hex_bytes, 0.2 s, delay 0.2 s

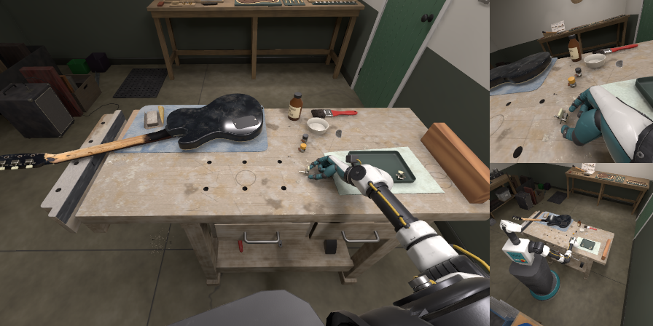R 246 641 533, -75 64 14, 19 0 98, 18, tips 15 23 124, 15 70 125, 7 43 74, -10 40 66, -22 39 59. Base. Head -18 48. Camera 661, 0 74 67, 100 0 0

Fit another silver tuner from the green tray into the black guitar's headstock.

7F77FF80A800800800CEE800800800800800800800800800800800800800800800800800800800800
